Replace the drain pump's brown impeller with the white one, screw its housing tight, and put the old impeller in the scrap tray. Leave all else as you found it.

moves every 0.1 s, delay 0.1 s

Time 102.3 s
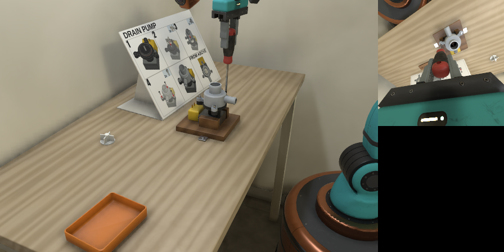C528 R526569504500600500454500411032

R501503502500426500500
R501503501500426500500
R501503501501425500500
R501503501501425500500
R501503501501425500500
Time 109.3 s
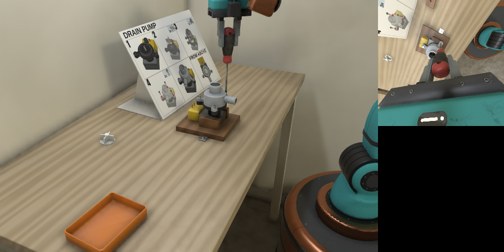C528 R526569505500600500591500542032

R501495500500456500500
R501492499501487500500
R501492499501523500500
R502494500501550500500
R502497500500566500500
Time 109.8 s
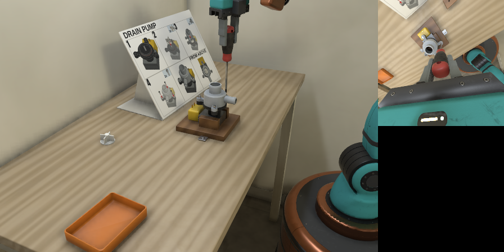C528 R526567505500600501584499554032

R502498501499572500500
R502498500499574501500
R501498500500574501500
R501499500500574501500
R501499500500574501500
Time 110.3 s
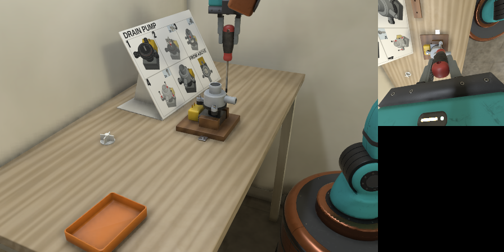C528 R526567505501600500591500458032

R502499500500574501500
R502498499500574501500
R502498499500575500500
R501499499500575500500
R501499499500575500500
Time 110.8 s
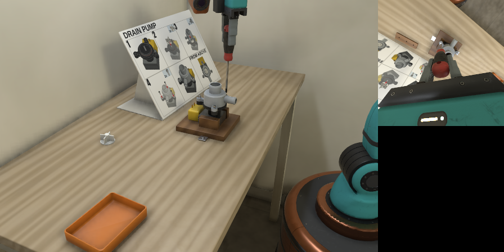C528 R526567505501600499512499401032

R501499500501574500500
R501498500501574500500
R501498500501574500500
R500499499501574500500
R500499499501574500500
